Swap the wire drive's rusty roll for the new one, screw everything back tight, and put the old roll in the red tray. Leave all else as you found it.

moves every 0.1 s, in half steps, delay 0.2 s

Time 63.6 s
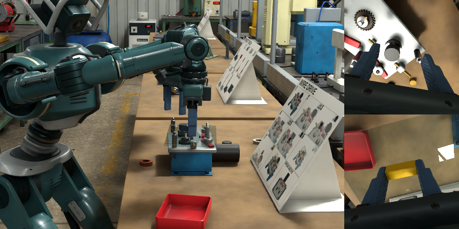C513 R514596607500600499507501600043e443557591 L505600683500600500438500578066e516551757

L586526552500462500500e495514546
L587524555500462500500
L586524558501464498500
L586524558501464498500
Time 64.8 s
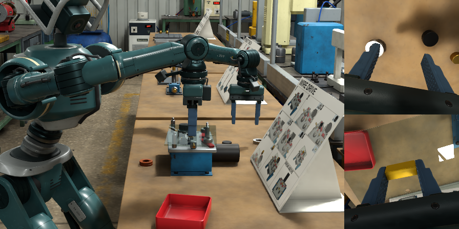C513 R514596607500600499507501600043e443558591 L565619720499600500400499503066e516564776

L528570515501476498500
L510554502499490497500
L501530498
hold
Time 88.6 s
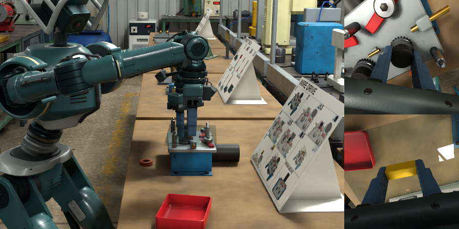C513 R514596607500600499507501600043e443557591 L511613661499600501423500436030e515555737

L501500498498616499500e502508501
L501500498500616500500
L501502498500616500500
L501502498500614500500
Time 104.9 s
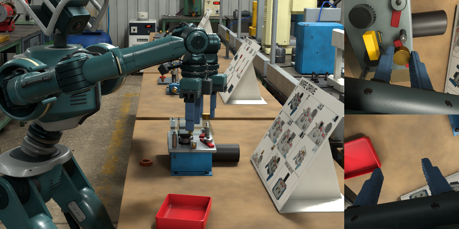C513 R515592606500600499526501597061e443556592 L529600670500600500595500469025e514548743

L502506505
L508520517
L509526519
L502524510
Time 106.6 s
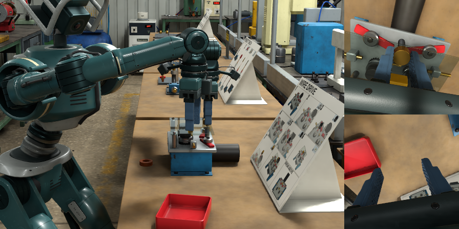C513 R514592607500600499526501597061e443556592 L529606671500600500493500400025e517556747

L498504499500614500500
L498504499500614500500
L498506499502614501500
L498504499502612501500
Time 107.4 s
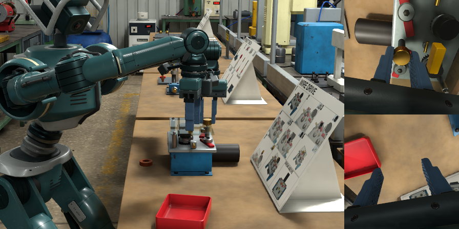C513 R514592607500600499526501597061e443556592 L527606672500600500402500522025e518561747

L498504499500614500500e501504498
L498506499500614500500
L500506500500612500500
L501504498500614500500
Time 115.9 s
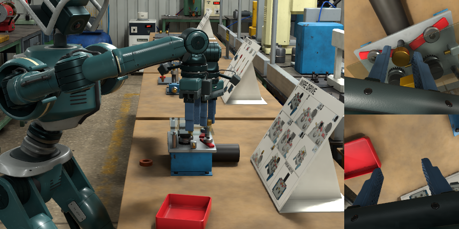C513 R514592607500600499526501597061e443556592 L528607671500600500452500412034e517558747

L500500500500384500500
L500500500500392500466
L500500500500438500500
L500500500500492500500
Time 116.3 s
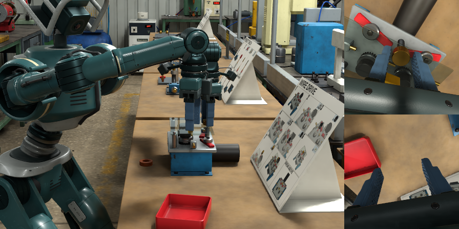C513 R515592607500600499526501597061e443556593 L529607671500600500537500407032e517555746

L499500497500552500500
L498500499500596500500
L498500499500614500500
L498500499500618500500
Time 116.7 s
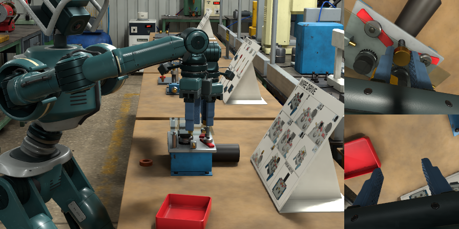C513 R515592607500600499526501597061e443556593 L529607672500600500528500404025e517555747

L499500497500616500500e503506499
L499500497500618500500
L499500497500618500500
L499500497500618500500
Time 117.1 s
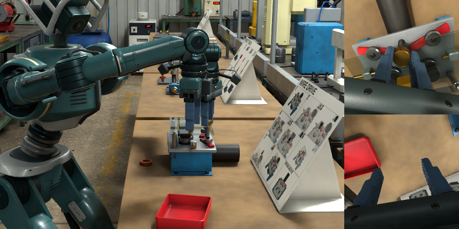C513 R515592607500600499526501597061e443556592 L528607671500600500444500417025e517558747

L499500497500618500500
L499500497500618500500
L499500497500618500500
L499500497500618500500
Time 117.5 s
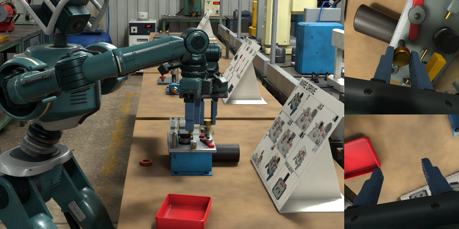C513 R515592607500600499526501597061e443556592 L527607672500600500400500492025e518560747

L499500497500618500500
L499500497500618500500
L499500497500618500500
L498500499500616500500e499502497
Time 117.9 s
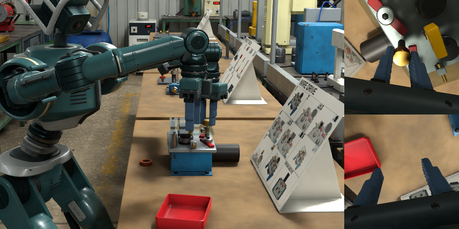C513 R515592607500600499526501597061e443556592 L527607673500600500431500572025e519563746

L498500499500618500500e500500500
L498500499500618500500
R500500500 L498500499500618500500
L498500499500616500500
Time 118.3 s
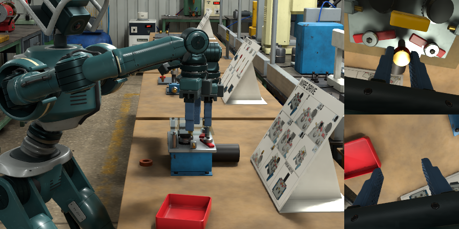C513 R515592607500600499526501597061e443556592 L528607674500600500513500599025e519564746

L498500499500616500500
L498500499500608500500
L498500499500566500500
L498500499500522500500
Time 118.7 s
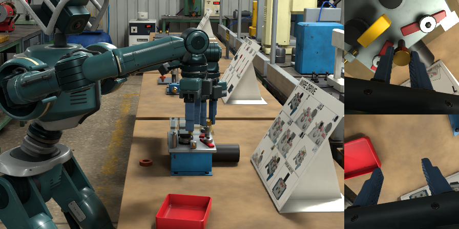C513 R515592607500600499526501597061e443556592 L529607674500600500585500552025e519566746

hold
hold
L500500500500500500515
L500500500500500500509
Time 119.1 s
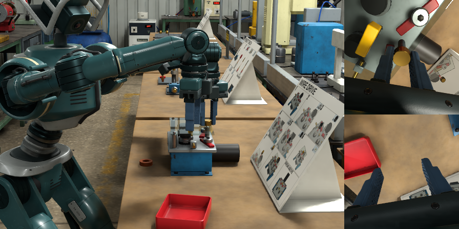C513 R515592607500600499526501597061e443556592 L529607673500600500594500535025e519566745

hold
hold
hold
hold
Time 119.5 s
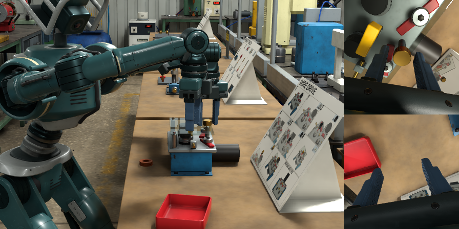C513 R515592607500600499526501597061e443555592 L529607673500600500594500535040e519566745

hold
hold
L500500500500492500500
L500500500500454500500
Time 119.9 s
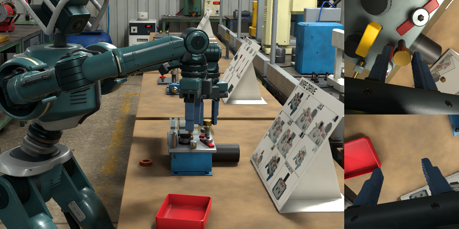C513 R515592607500600499526501597061e443555592 L529607673500600500594500535034e519566745

L498500499500414500500
L500500500500398500500
L500500500500394500500
L500500500500392500500e498488504
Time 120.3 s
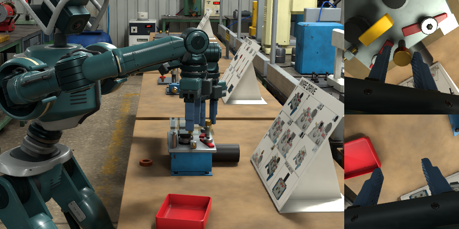C513 R515592607500600499526501597061e443555592 L528607674500600500569500572034e519566745

L500498500500392500500
L500498500500394500500
L500500500500394500500
L500502500500394500500
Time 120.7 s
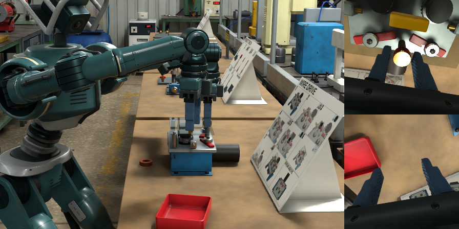C513 R515592607500600499526501597061e443555592 L527607673500600500494500600034e519564746

L500500500500392500500
L500500500500392500500
L501500498498392499500
L500500500498394499500e497486503
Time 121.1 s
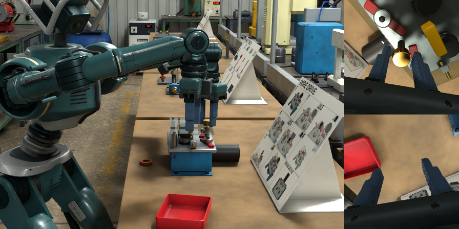C513 R515592607500600499526501597061e443555592 L527607673500600501423499563034e519563746

L499500502500394500500
L500498500500392500500
L500498500500394500500
L500500500500394500500
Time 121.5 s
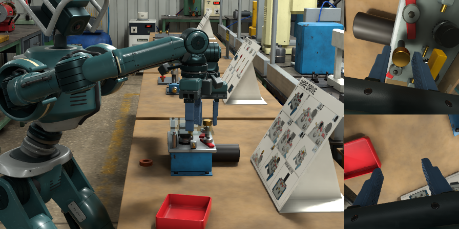C513 R515592607500600499526501597061e443556593 L527607672500600500401500486034e518561747

L500500500500394500500
L500500500500392500500
L500500500500392500500
L500500500500394500500e496484498
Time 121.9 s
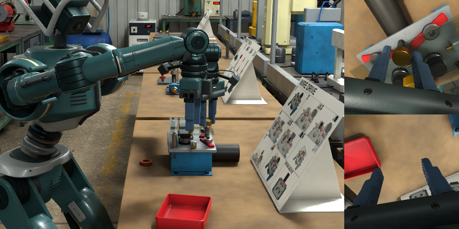C513 R515592607500600499526501597061e443556593 L528607671500600500443500418034e518559747

L500500500500394500500e496482498
L500500500500394500500e496486498
L500500500500402500466
L500500500500438500500
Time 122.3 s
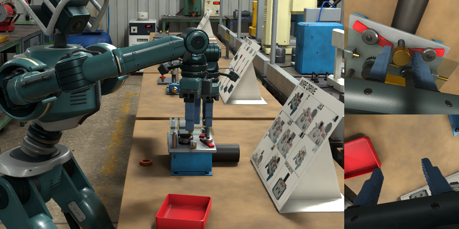C513 R515592607500600499526501597061e443556593 L529607671500600500521500402034e517556747

L500500500500478500500
hold
L500500500500508500500
L500500500500546500500
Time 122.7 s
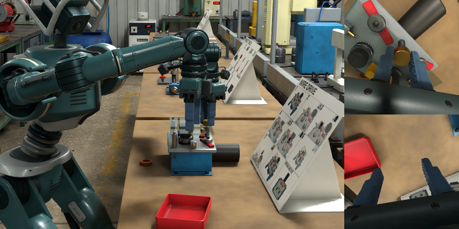C513 R515592607500600499526501597061e443556593 L529607672500600500556500417024e516554746

L500500500500588500500
L501500498500604500500
L501500498500608500500
L501500498500608500500
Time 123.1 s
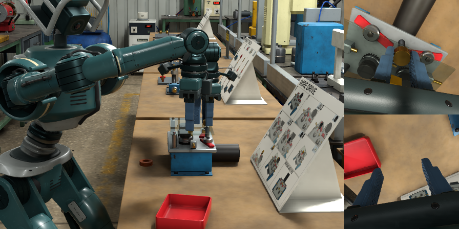C513 R515592607500600499526501597061e443556593 L529607672500600500514500401024e517556747

L501500498500608500500
L501502498500608500500
L501502498500608500500
L501502498500608500500e501504498
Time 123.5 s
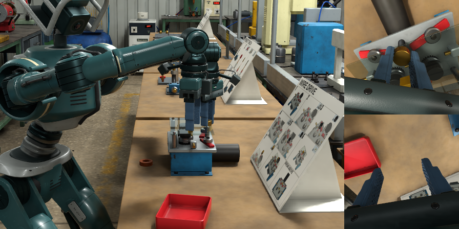C513 R515592607500600499526501597061e443556593 L528607671500600500437500423024e518559747

L501502498500608500500
L501502498500608500500
L499502497500608500500
L499502497500608500500
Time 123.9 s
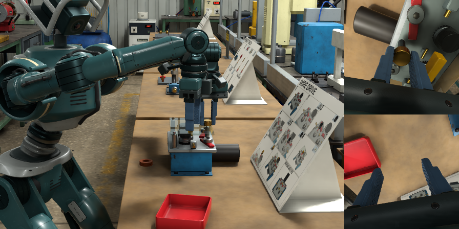C513 R515592607500600499526501597061e443556593 L527607672500600500400500495024e518561747

L499502497500610500500
L499502497500608500500
L499502497500608500500
L499502497500608500500
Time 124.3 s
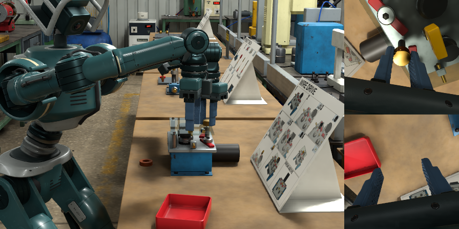C513 R515592607500600499526501597061e443556593 L527607673500600500429500570024e518563746

L499502497500604500500
L498502499500578500500e500498500
L498502499500550500500
L498502499500538500500
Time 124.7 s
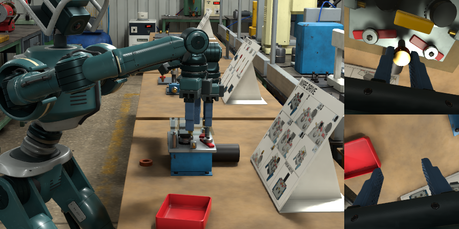C513 R515592607500600499526501597061e443556593 L528607674500600500500500600024e519565746

L498502499500536500500
L498502499500536500500
L498502499500536500500
L498502499500528500500
